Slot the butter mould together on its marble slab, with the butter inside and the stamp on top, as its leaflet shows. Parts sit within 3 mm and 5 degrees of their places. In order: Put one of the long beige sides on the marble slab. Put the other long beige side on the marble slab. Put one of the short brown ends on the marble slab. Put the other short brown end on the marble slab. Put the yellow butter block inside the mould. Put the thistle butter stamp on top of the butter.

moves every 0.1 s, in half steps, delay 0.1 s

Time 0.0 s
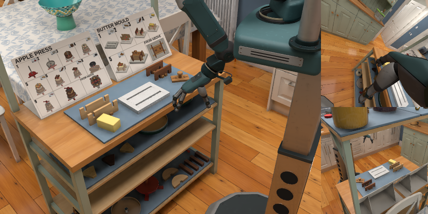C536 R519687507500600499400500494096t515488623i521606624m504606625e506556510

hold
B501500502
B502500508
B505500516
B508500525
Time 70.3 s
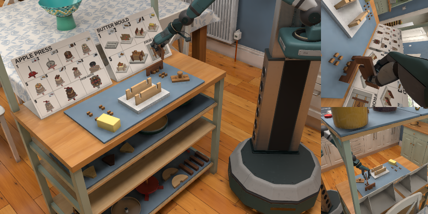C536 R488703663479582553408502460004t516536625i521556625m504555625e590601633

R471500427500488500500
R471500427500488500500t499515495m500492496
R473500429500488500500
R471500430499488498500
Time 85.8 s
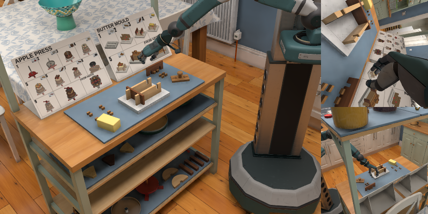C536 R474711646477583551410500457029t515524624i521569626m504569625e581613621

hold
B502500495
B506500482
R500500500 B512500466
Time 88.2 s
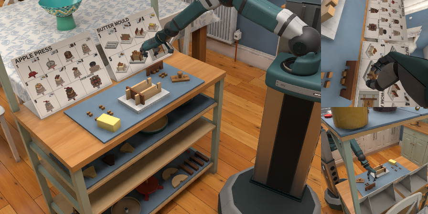C536 R478710662502583556400501503029t515524624i521569626m504569625e563613592

R500502500 B574496445
B575496444
B576496443
B576496443
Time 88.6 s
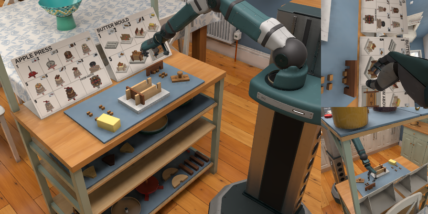C536 R479710661512583555402501520029t515524624i521569626m504569625e551613578

B576496443
B575496443
B575496444
B573496445
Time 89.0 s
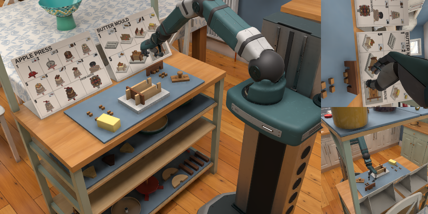C536 R479710661521583552407501536029t515524624i521569626m504569625e536613567

B571496447
B568496449
B565496452
B562497454
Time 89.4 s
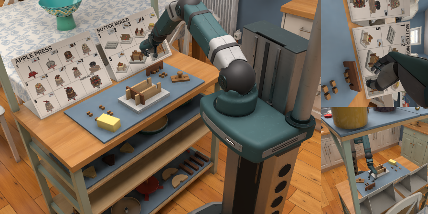C536 R479710661529583548414501551029t515524624i521569626m504569625e520613559

B558497458
B555497460
B551497462
R500500500 B546498467
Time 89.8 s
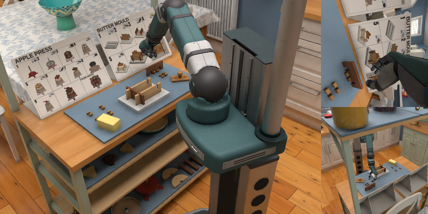C536 R479711660535583544421501561029t515524624i521569626m504569625e506613554

B541498471
B536498475
B531499479
R498498501 B525499485
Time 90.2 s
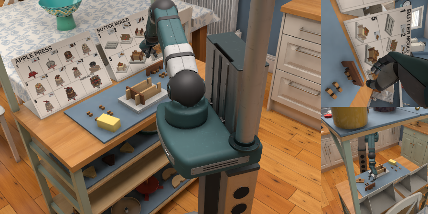C536 R480711660539583540427501569029t515524624i521569626m504569625e496613552

R497498499 B520499489
B514499492
B508499496
hold
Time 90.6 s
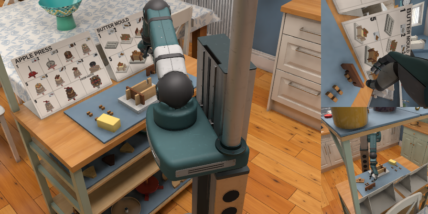C536 R478710660540583539429501571029t515524624i521569626m504569625e490613551

R503500501
hold
hold
hold
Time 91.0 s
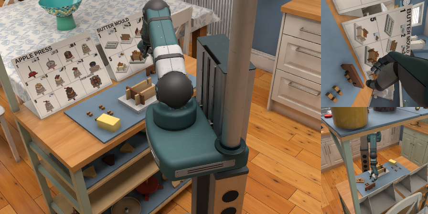C536 R478710660540583539429501571029t515524624i521569626m504569625e490613550

hold
hold
hold
hold
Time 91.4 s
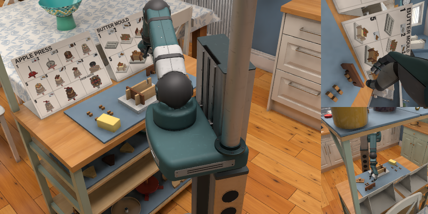C536 R478710660540583539429501571029t515524624i521569626m504569625e490613551

R502502503 B500500500
R506506505
R510514510500502500500
R511520512
R514526512
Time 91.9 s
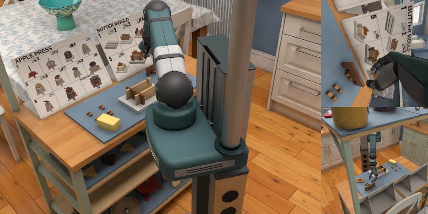C536 R479712661540583539430501571029t515524624i521569626m504569625e491615551

R514530512503502501500
R511534509
R507536507
R503538505500500500500
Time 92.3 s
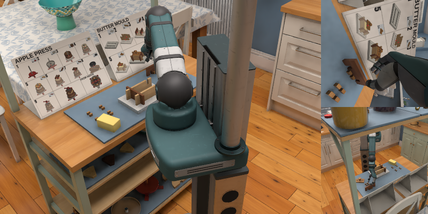C536 R482718664541583539431500572029t515524624i521569626m504569625e491621554

R502536503
R503534501
R502528499
R499522498
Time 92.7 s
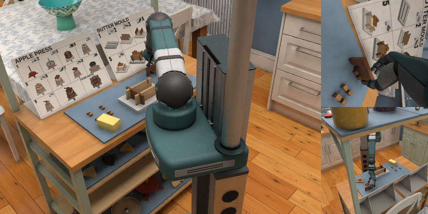C536 R483726665541583539431500573029t515524624i521569626m504569625e492627555

R498512501
R498506501
hold
hold
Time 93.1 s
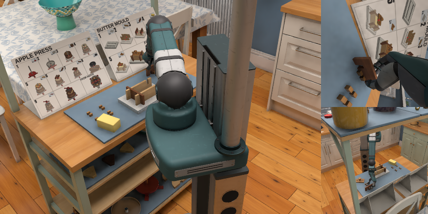C536 R483729665541583539431500572029t515524624i521569626m504569625e492630556

Rt500505500i500494500m500495500
hold
Rt500505500i500493500m500495500
Rt500504500i500494500m500495500
Rt500503500i500494500m500495500
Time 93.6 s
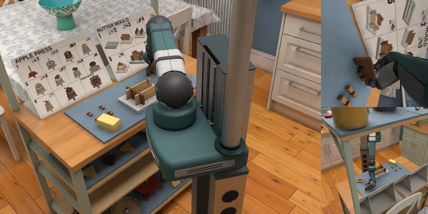C536 R483729665541583539431500572019t515529624i521563626m504564625e491630556

Rt500503500i500493499m500495500
Rt500504500i500493499m500495500
Rt500504500i500494500m500495500
Rt500499500i499500500m500494500
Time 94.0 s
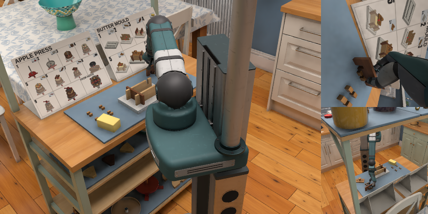C536 R483729665541583539431500572009t515532624i521556625m504558626e491630556

Ri500500499m500494500
Rt501506498i500495498m500499499
Rt501514496i500491497m501500498
Rt502519494i499488496m501498497
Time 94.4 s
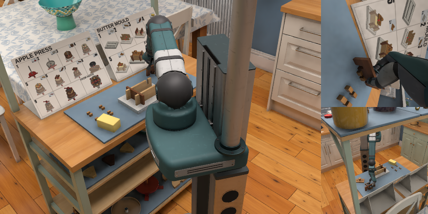C536 R482729665541583539431500572007t515531624i521554625m504553626e491630556

Rm501496498
Ri498487495
Rm500495498
hold
Rt502516495
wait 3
R502496499
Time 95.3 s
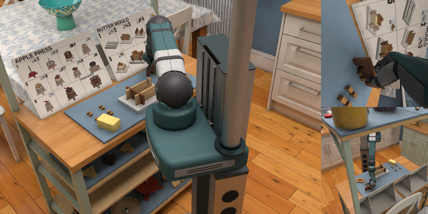C536 R482729665541583539431500572005t515534624i521554626m504555625e491630556

R502492499
R502488499
R502484499
R502482499
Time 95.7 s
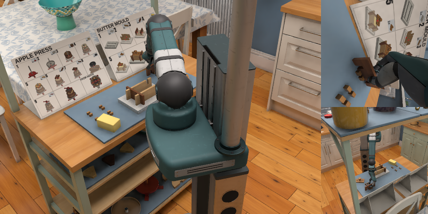C536 R482727665541583539431500572005t515534624i521554626m504555625e491629556

R500480500
R500476500
R500472500
R498468501
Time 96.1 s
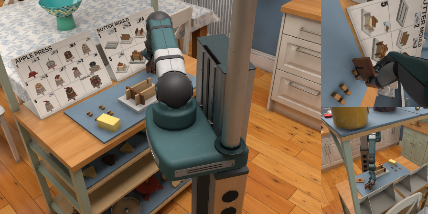C536 R482723664541583539431500572005t515534624i521554626m504555625e492626555

R498464501
R500462500
R502458499
R502460499
